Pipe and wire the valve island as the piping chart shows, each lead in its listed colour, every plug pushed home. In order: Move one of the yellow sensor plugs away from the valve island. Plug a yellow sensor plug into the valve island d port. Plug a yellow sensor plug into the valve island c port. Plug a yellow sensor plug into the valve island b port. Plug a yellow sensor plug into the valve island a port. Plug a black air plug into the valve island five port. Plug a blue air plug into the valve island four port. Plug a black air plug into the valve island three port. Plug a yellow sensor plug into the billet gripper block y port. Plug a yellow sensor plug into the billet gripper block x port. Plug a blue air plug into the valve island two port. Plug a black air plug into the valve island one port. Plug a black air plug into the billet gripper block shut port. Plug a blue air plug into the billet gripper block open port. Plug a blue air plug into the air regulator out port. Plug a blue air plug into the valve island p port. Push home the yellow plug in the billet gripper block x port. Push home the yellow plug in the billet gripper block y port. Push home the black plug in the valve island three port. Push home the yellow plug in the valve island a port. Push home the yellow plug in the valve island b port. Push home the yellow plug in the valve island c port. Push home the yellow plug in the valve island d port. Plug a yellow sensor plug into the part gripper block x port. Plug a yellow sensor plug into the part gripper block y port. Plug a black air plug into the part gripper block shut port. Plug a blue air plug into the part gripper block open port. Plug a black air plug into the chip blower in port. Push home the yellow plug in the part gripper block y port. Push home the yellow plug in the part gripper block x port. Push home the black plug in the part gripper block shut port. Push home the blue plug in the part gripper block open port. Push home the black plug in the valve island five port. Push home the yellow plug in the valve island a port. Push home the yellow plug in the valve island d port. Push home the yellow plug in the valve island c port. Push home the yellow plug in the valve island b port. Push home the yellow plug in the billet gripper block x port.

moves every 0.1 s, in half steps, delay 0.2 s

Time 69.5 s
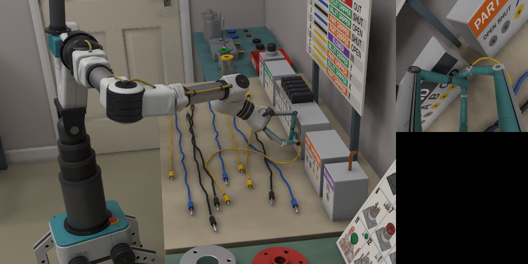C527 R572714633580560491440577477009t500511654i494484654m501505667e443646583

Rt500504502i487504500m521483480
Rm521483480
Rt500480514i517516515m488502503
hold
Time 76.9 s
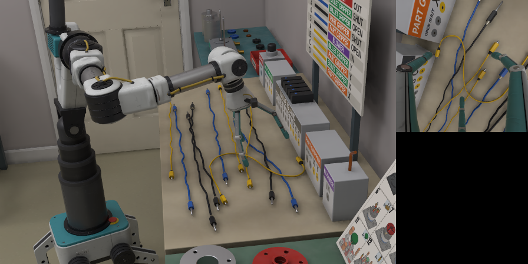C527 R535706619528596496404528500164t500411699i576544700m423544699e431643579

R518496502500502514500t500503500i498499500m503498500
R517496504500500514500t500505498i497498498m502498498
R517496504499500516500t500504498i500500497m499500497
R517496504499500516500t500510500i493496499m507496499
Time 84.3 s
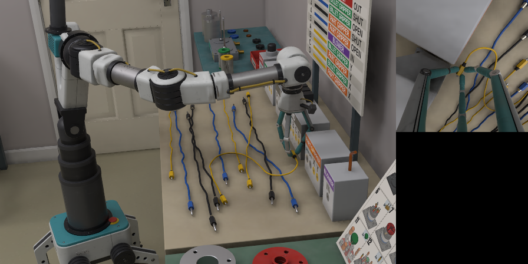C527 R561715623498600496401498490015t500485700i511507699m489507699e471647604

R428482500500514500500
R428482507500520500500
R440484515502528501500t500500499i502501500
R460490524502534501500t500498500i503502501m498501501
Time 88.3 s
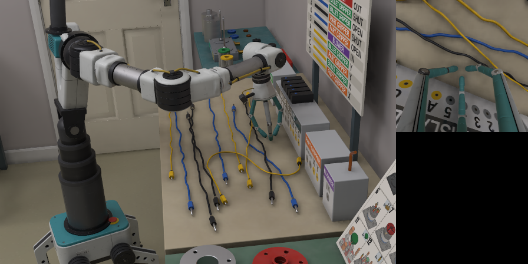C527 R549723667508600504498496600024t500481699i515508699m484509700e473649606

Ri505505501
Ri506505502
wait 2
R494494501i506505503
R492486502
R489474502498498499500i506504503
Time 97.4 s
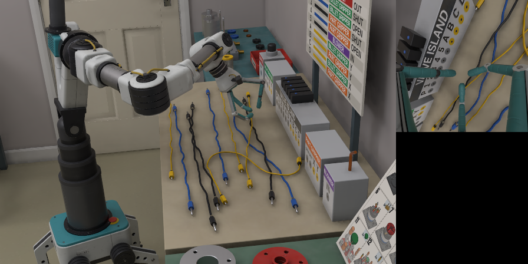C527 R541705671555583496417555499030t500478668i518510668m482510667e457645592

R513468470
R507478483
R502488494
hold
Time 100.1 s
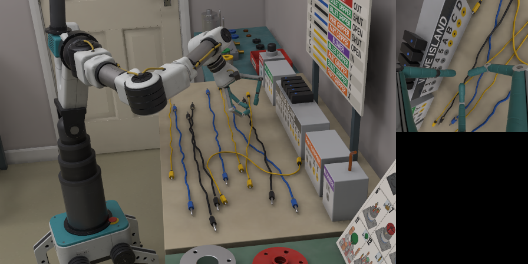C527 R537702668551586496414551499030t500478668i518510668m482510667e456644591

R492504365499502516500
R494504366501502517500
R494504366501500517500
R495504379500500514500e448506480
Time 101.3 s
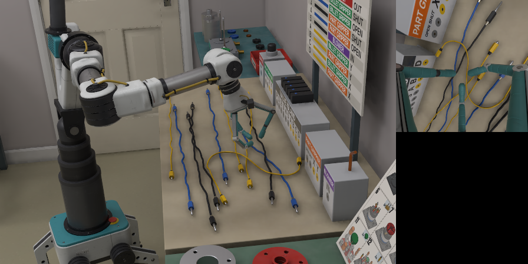C527 R534706618532595496405532500030t500478668i518510668m482510667e428644578

Rt500497504i503502504m497502504
Rt500481518i515509518m485509518
Rt500454530i539523530m461523530
Rt500438526i548528527m452528527
Rt500450512i541524513m459524513
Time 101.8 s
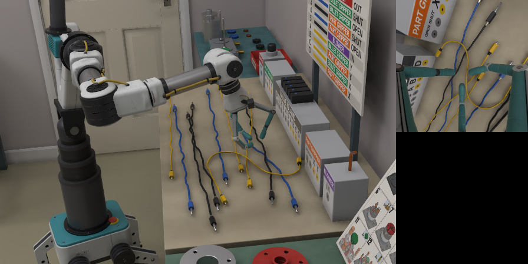C527 R534706618532595495405532500041t500472674i523513674m477513674e428644578

Ri523513503m477513503
Rt500490499i514508499m486508499
Ri507504499
hold
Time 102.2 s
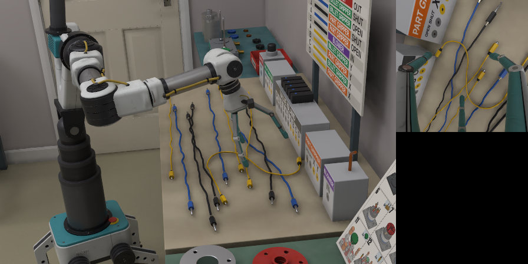C527 R534706618532595495405532500166t500407700i576544700m424544700e428644578

R499496502t500502500i499499500m501499500
R502496501501500503500
R503496502501500506500t500505500i496498500m505497500
R506496502500500507500t500505500i496498500m504498500
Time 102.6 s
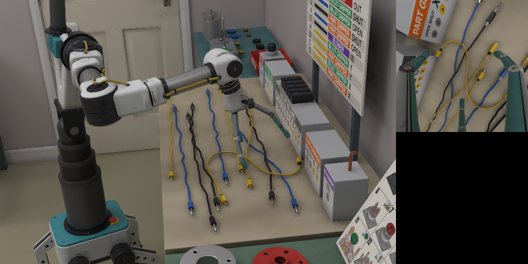C527 R534706618532595495405532500175t500405699i582547700m418548699e428644578

R511496502501500510500t500510500i492496500m508496500
R515496503498500513500t500502500i499499500m502499500
R518496502500500514500t500511502i487492503m514492503
R518496502499500516500t500502500i500500499m501499500
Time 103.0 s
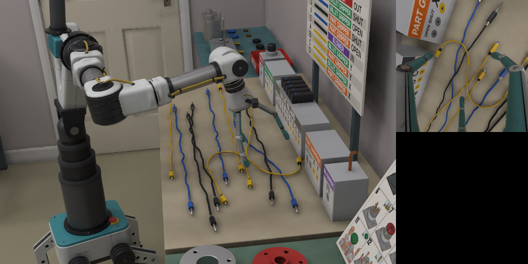C527 R536706618527596496404527500160t500414700i575544700m425544700e432644579

R516494501500500514500t500508500i495497499m505497499
R515494503499500516500t500508499i496498498m505497498
R517496504499500516500t500510499i491495499m508495499
R517496504499500516500t500511500i490494500m510494500
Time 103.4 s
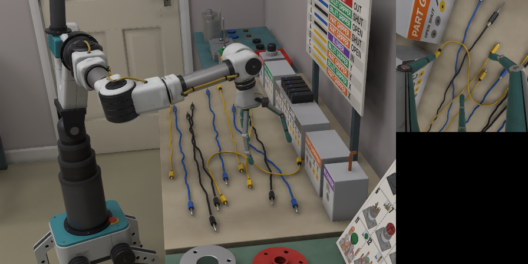C527 R539706618518598496402518500148t500420700i571541700m431540700e440644582

R517496504500500514500t500511500i490494500m510494500
R517494504500500514500t500512500i489494500m511494500
R518496502500502514500t500511500i490494500m510494500
R519498503500500514500t500512500i490494500m511494500
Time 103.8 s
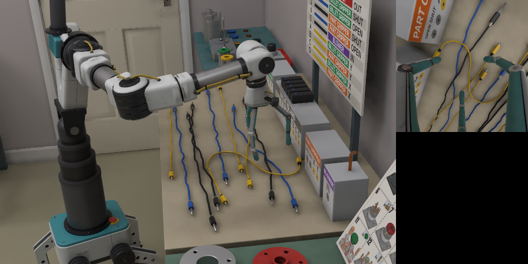C527 R541706619508600496400508500118t500435700i558533700m443533699e448644586

R522502503499500512500t500512500i489494500m511494500
R524508504499500509500t500512500i490494500m510494500
R528514504498500506500t500512500i490494500m510494500e539498528
R533520505t500512500i490494500m510494500
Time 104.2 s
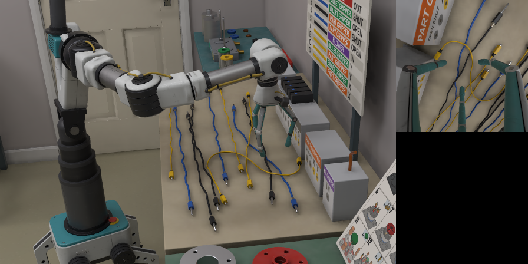C527 R544707619500600496400500500087t500451700i545526699m457525699e456645591

R534520503t500512500i490494500m510494500
R531520504t500512500i490494500m510494500
R525516502t500512500i490494500m510494500
R518510502t500510500i489494500m511494500
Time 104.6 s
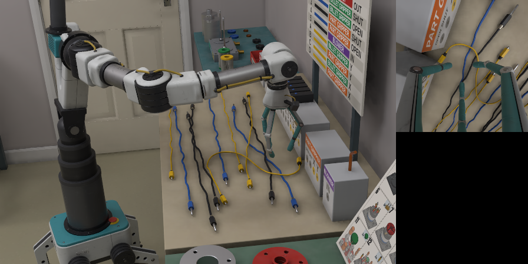C527 R550711620497600496400497500058t500466700i532518700m469518700e462644595

Ri491495500m504498500
Rt500503500i495498500m504498500
Rt500504499i497498499m504498499
Rt500508498i492496497m510494497
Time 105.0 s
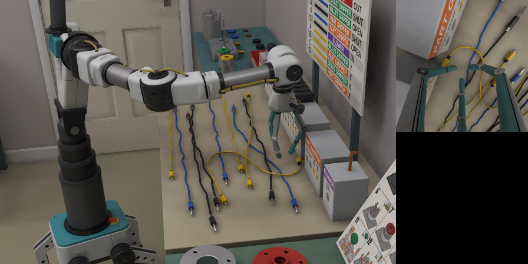C527 R553713620497600496400497500034t500478700i520512700m479512700e465645598

Rt500499500i499499500m501499500
Rt500497501m498501501
Ri504502502
hold
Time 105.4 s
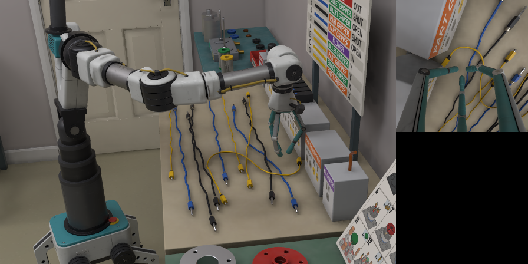C527 R553713620498600496400498500024t500481699i516509698m485509698e465645598

hold
R505500503500502500500
R516502506500504500500
R529508510500508500500
R538510511500510500500
R543512512500512500500
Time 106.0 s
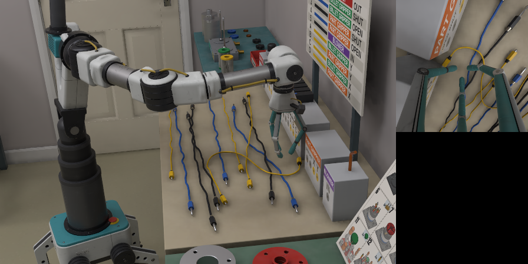C527 R555713620497600496400497501030t500479700i518511700m482511699e466645599

R543512512500512500500
R535514509499510497500
R524516507499508497500
R511516505
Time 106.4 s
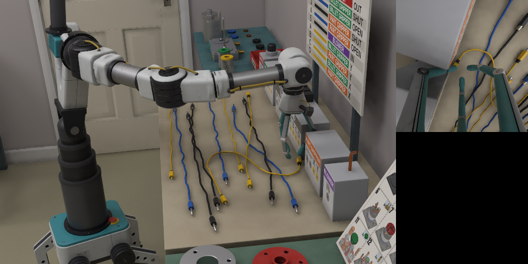C527 R562716622496600496400497507030t500479700i518511700m482511699e472646605

R503516502
R498516503
R496518502
R496514502
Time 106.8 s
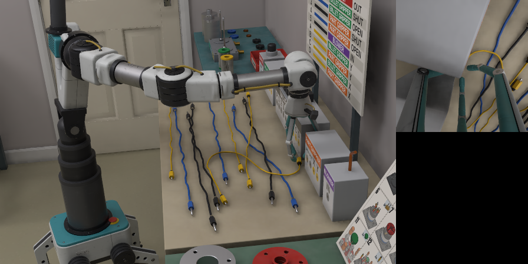C527 R566719623497600496401497511030t500479700i518511700m482511699e475647608

R496510502
R498504503
hold
R497498501
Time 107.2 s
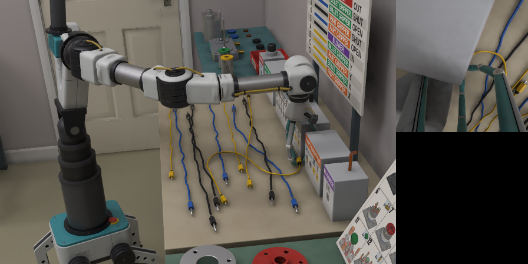C527 R566722623497600496401498511030t500479700i518511700m482511699e475648608

hold
Rt500505500i495497500m504498500
hold
Rt500505500m504498500
Rt500501500i499500500m504498500
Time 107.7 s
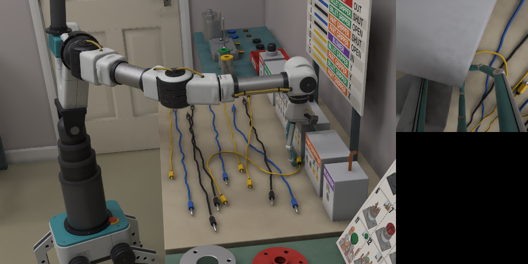C527 R566723623497600496401498511028t500480700i518510700m482510699e475648608

Rt500512496i486492495m513492495
Rt500519493i478486490m521488491
Rt500519492i479486490m518488491
Rt500520493i490487495m510488495
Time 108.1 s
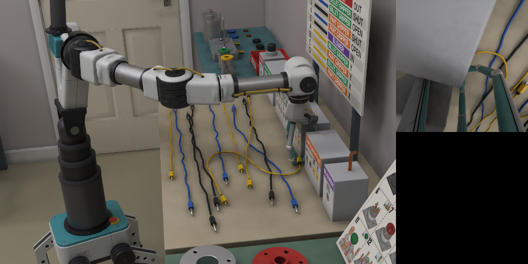C527 R566723623497600496401498511017t500484700i513508699m488508699e475648608

R496496502t500515495i489490495m510490495
R493494503t500513496i490491495m509491496
R489492502t500511497i491492496m508493497
R483488503t500510498i493493497m506494498
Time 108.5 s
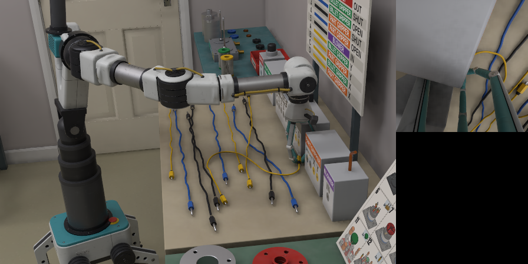C527 R566723623497600496401498511005t500488698i504506697m495506696e475648608

R481486504t500509498i494494498m506495498
R478484504t500508498i496495498m504496498
R479484503t500505498i498497499m501498499
R481486504t500503499i500498500m499499500
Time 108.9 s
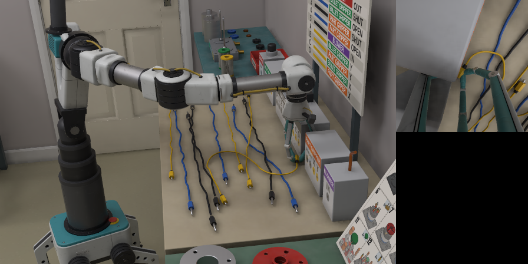C527 R564722623497600496401498511006t500487699i504506697m495506697e473648606

R486490503t500502499i502499500m498500500
hold
Rt500503499i502498500m498498500
R496496502t500505499i499496500m500496500
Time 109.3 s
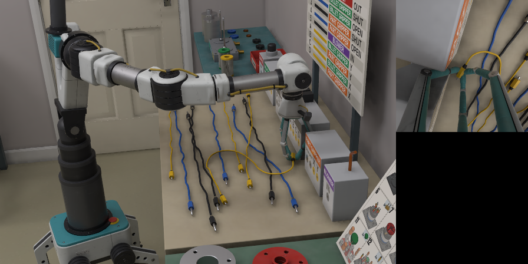C527 R561720623498600496401498511008t500486699i505507698m494507697e471647604

Rt500507498i496495498m503495499
Rm504496499
Rt500507498i499496499m502496499
Rt500506499i501496500m500497500
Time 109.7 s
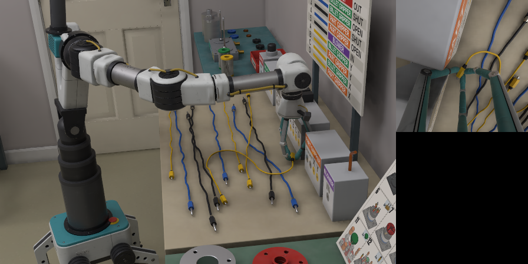C527 R561720623497600496401498511009t500486699i505507698m493507697e471647604

R492496502t500505499i502497500m499497500
R484494502499500497500
R470492502500500493500m499497500
R451488501502500487500t500505498i502496500m498497500
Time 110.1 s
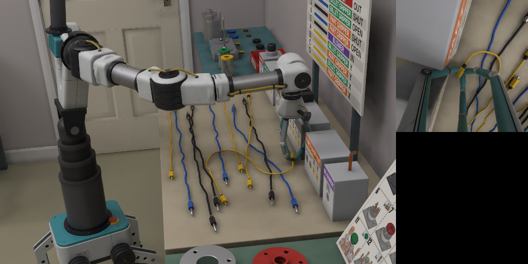C527 R561720623497600496401498511010t500485700i506507698m493507698e471647604

R440488503503502485500i502497500m498498500
R438488509503508485500t500504498
R450490517503516488500t500506499i500497500m500497500
R463492526504526493500t500507498i499496499m501496499
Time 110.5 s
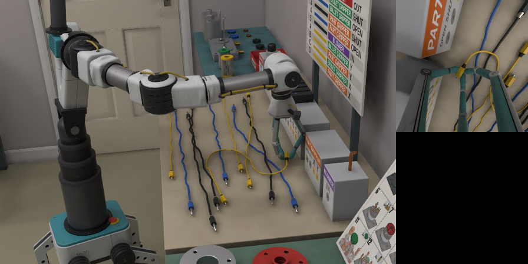C527 R555719623504600496401504511011t500484700i506507698m492508698e462647596

R474494531506534499500t500509497i497494498m503495498
R484494535506540502500t500508498i498495499m502495499
R488496535506542502500t500507498i499496499m501496499
R487494534506542502500
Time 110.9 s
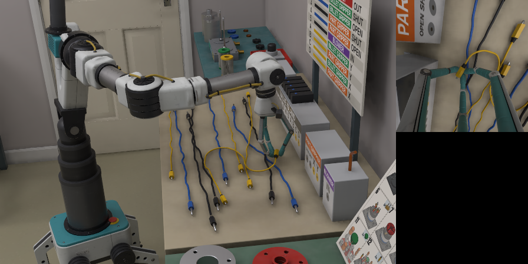C527 R548718627509600498403509524010t500485700i506507698m493507698e455646591

R486494536504542501500i500496499m500496499
R486494536504542501500t500506499i501496500m499497500
R487494537506544499500
R490494537507544500500t500506498
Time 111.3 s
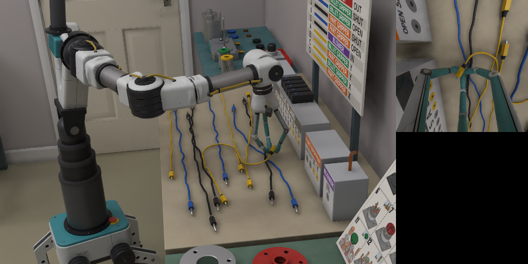C527 R546717633508600499413507548011t500485700i506507698m493507698e456646591

R492494538507542500500
R494496542506542502500
R497498544504542501500t500505499i501497500m499497500
R499498545504542501500t500506498i500496499e524498518
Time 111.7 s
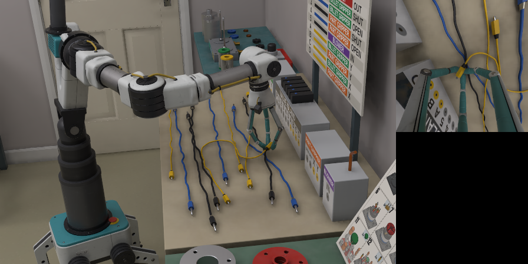C527 R545717639508600500428505570011t500485700i506507698m492508698e458646592

R499498545504542501500e522496517
R498498547506542499500
R496500545506542499500m500497500
R498500547506542499500m501497499
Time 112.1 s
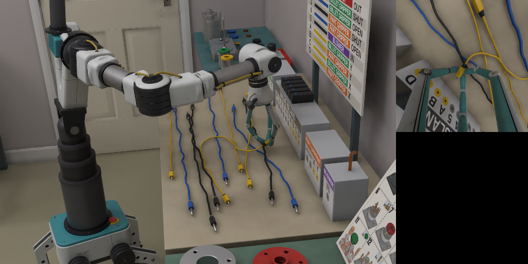C527 R544717646507600501448503586011t500485700i506507698m492508698e461646595

R499498545506542502500t500507498m501496499
R499498545506544502500i499496499
R502500544506540502500
R502502544504536501500
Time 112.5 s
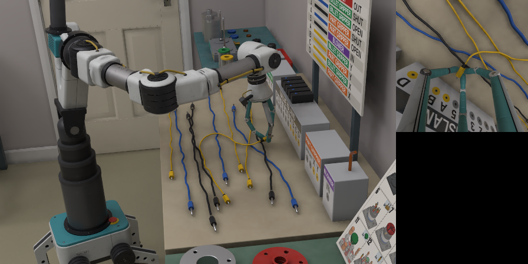C527 R544718654508600503472500596011t500485700i506507698m493508698e465646598

R507506543503526499500
R511510541503518499500
R513510535
R510508524
